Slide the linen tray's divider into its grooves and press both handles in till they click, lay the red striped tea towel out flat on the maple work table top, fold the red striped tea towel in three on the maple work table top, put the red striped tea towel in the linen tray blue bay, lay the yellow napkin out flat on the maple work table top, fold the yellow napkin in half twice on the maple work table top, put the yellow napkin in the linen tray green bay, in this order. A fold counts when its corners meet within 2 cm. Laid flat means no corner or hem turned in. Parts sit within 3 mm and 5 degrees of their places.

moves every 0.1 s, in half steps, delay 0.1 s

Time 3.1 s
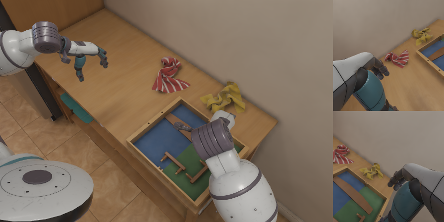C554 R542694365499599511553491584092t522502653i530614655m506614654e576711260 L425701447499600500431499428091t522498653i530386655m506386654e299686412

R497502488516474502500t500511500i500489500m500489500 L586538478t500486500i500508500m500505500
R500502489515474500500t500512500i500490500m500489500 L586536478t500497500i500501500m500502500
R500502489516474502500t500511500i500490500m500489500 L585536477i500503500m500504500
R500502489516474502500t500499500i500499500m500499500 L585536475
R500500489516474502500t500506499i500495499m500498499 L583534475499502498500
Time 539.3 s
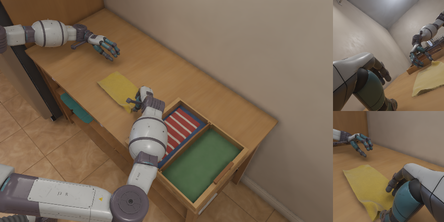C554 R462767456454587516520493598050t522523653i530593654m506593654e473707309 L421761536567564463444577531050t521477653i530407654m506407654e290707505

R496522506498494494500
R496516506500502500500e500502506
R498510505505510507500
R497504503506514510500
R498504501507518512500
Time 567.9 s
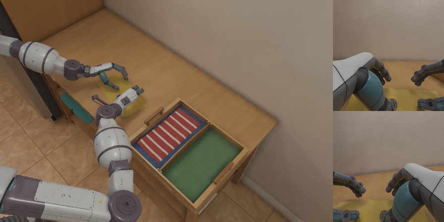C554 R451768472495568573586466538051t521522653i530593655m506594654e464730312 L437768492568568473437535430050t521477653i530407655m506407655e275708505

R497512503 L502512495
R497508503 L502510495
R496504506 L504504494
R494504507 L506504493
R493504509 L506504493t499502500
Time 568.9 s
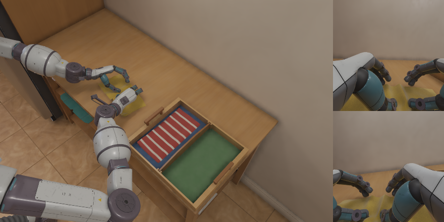C554 R449770475495568573586466538049t522525653i530593655m506594654e463733315 L439770489568568473437535430048t522476653i530407655m506407655e277711504

Rt499496501 Lt499504501
hold
Lt499505501
R500504500t498495500
R501504497e504496499 L500506500t498505500
R505504496t498494500 L497506503
R506504493 L495504504t498506500
R507502491 L494504507t497506500
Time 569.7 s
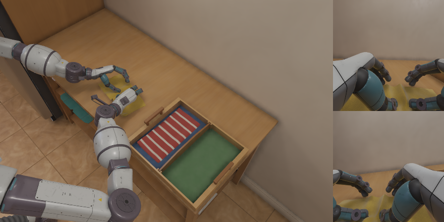C554 R450770474495568573586466538050t523523653i530593655m506594654e463732314 L438770490568568473437535430049t523477653i530407655m506407655e277711504

R507502491 L492504507
R508502493t496496500 L493504509t496505500
R506502493 L494504511e496490501
R506498493t495498500 L494502511t495504500
R505490496 L496498510t494503500
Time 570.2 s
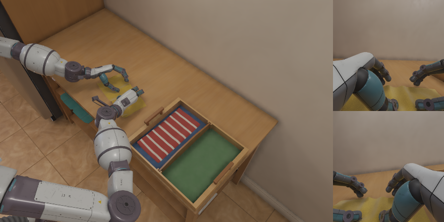C554 R451769472495568573586466538053t522520653i530593655m506594654e463732313 L437770491568568473438535430052t523479653i530407655m506407655e276710504

R502486499t496500500 L496494506
R498480505t499501500 L497486503t495501500
R494484511t502503500 L499482498
R488492518t503503500e502500521 L506484493t501497500
R486500519 L507490491t503497500
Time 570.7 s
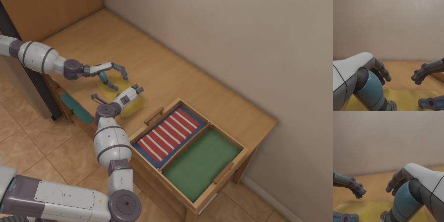C554 R450766473495568573586466538051t520522653i530593655m506594654e464730314 L437766492568568473437535430053t518481653i530407655m506407655e275707505

R489500515 L509496490t503497500
R493500509
L502500495
hold
R500500500
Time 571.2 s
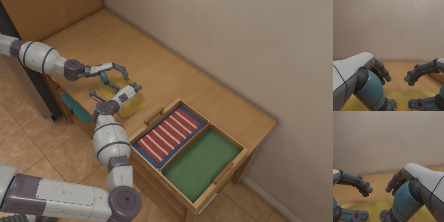C554 R449766476495568573586466538051t521522653i530593655m506594654e464731317 L438766490568568473437535430051t521478653i530407655m506407655e276707505

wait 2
R495502498 L495502498
R491504493 L489504494
R481506486 L482506488
R478508483 L478508483
R476510484e497504493 L479510485
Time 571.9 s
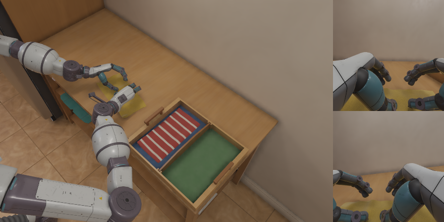C554 R446767474495568573586466538051t521522653i530593655m506594654e463733315 L435767489568568473437535430051t521478653i530407655m506407655e273709505

R482510488 L483512490
R490512496 L492514497
R496516500 L497516499
R499512503 L501512497
R499508503 L503508497
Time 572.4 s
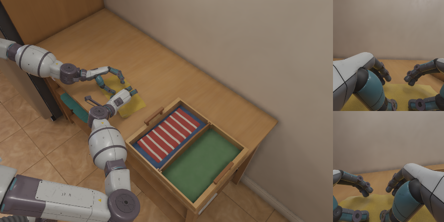C554 R443769472495568573586466538050t521523653i530593655m506594654e462734314 L432769487568568473437535430050t521477653i530407655m506407655e271711504

R498506505 L505506496
R497506508 L507504497
R497504508t499497500 L505504496
R497504508 L505504496t499503500
L503504497t498503500
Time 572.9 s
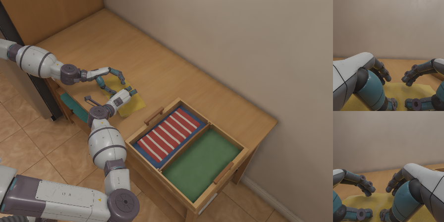C554 R442770473495568573586466538048t522525653i530593655m506594654e462735316 L433770486568568473437535430048t522475653i530407655m506407655e272711504

R498504505t498496500 L505504496t498504500
Lt498504500e505494502
Rt498495500 Lt498505500
R499504503
hold
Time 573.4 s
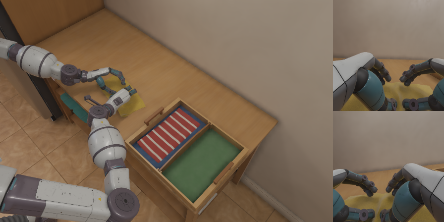C554 R442770473495568573586466538049t522524653i530593655m506594654e462735316 L434770485568568473437535430049t522476653i530407655m506407655e273710504

Rt498495501 Lt498505501
R499504503t498494501
Lt498506501
R498504505 L503504497
R496506506t498494500 L506504493
R497506508 Lt498506500
R496508506t498494500 L504506494t498506500
L505506496t499506500
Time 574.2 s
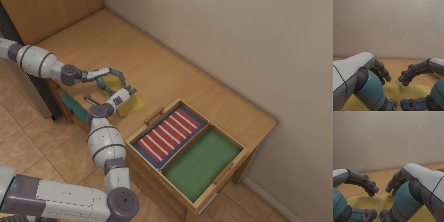C554 R442770474495568573586466538050t521523653i530593655m506594654e461735317 L434769485568568473437535430049t521477653i530407655m506407655e274710504

Rt499494501
R498508505
Lt500506501
Rt500493501 Lt500507501
R498508505
R498504505 L503504497
R498500505t500493501 L504500499
R497494503t500493501 L502494499t501507501
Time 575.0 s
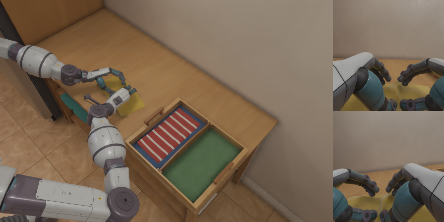C554 R441769474495569573586466538050t521523653i530593655m506594654e462735317 L434769484568568473437535430050t520477653i530407655m506407655e274710504

R500490500e505492502 L500490500
R507490495t501497500 L498488505t502504500
R517492489t501501500 L494490513t501499500
R524496484t501505499 L494494522t500495499
R527498481t500506499 L491500527t500494499
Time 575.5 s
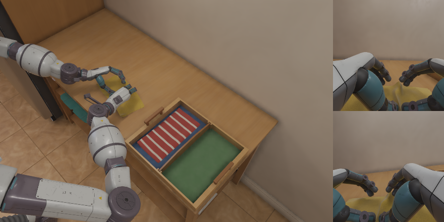C554 R443767474495568573586466538056t521517654i530593655m506594654e463733316 L434767486568568473437535430056t522483654i530407655m506407655e273709505

R521500483 L493500525
R514500488 L492502518
R508502493t500501500 L497500508
hold
L500500500
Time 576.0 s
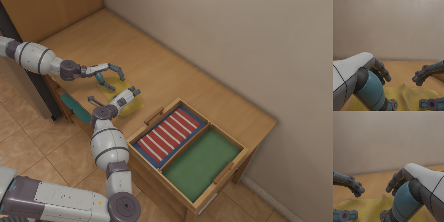C554 R447767470495568573586466538051t521522653i530593655m506594654e463732311 L432767491568568473437535430050t522478653i530407655m506407655e270708505

R500500500
hold
R497500497 L497500499
R491500495e504496499 L493500494
R485500489 L485500489
R478498483 L478500483
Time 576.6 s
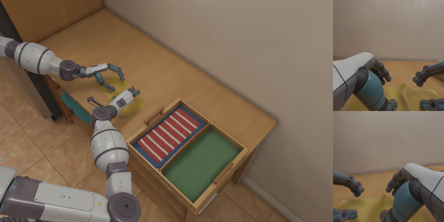C554 R446767469495568573586465538051t521523653i530593655m506594654e464731311 L431767490568568473437535430050t522478653i530407655m506407655e269708505

R475500480 L474502483
R475502482 L475504482e482496499
R482506488 L482508488
R491512493 L491512495
R495516498 L497516499
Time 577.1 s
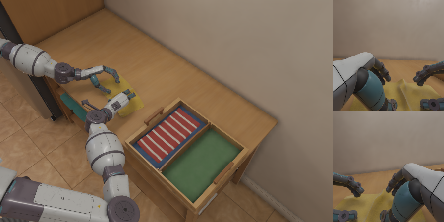C554 R441768465495568573586465538051t521523653i530593655m506594654e463733308 L426768486568568473438535430050t522478653i530407655m506407655e265708504

R497516503 L500514500
R498508505 L503508497
R496504506e501498508 L504506494
R497504508 L506504493
R496504510t499498500 L508504493t498502501
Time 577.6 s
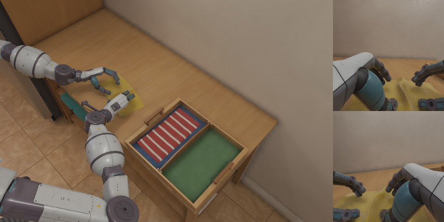C554 R440770466495568573586466538049t522524653i530593655m506594654e462734309 L426770485568568473437535430048t522476653i530407655m506407655e265710503

R495504509 L507504491
R495502509 L507504491t498503501
R497502508t499497500 L507504491
R497502508t499496500 L509504490t498505500
R495502509t499496501 L509506490
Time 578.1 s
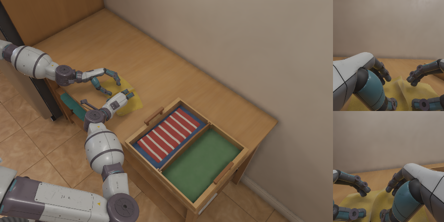C554 R439770468495568573586466538049t522524653i530593655m506594654e462735311 L427770484568568473437535430048t522475653i530407655m506407655e267710504

R495504509 L509504490t498505500
R495504509 L508504493t498505500
R496504506t498496500 L506504493t498506501
R496504506
L503506497
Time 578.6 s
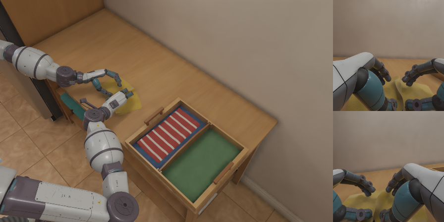C554 R438770469495568573586466538049t522524653i530593655m506594654e461735313 L429770482568568473437535430049t521476653i530407655m506407655e268711504

Lt498506500
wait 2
R502500499t499495501 L500502500
R505496496 L497496503t498506500
R510488492 L496488510
R516484491e511482489 L496482517
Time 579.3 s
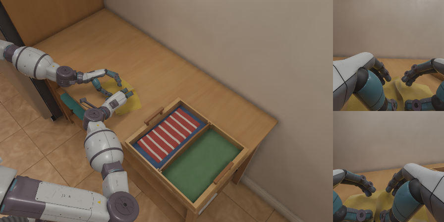C554 R438769469495568573586466538053t521520654i530593655m506594654e462735312 L429769482568568473437535430052t521480653i530407655m506407655e268710504

R526484500t500501499 L508484525t500499500
R537490511t501503499 L523492530t501496500e520484507
R548496522 L538496536
R552502527t500502500 L542496541t501497500
R549504526t500501500e507488512 L539500538
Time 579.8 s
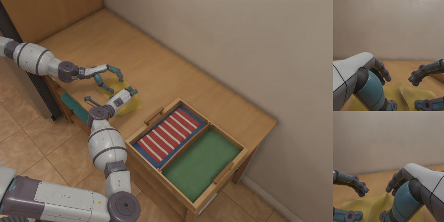C554 R447766471495568573586466538051t521522653i530593655m506594654e464731313 L433766490568568473437535430051t520479653i530407655m506407655e273707505

R541502522 L533502534t501499500
R527506515 L522508522
R509516507 L512516508
R501516504 L504518499
R497514503 L502514495
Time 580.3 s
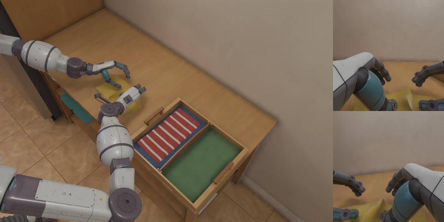C554 R454768475495569573586466538051t521522653i530593655m506594654e464731314 L439768495568568473437535430050t521478653i530407655m506407655e277708505

R496510506 L504510494
R494508507 L506506493
R494506507 L508506493
R495504509 L508504493
R495504509 L508504493
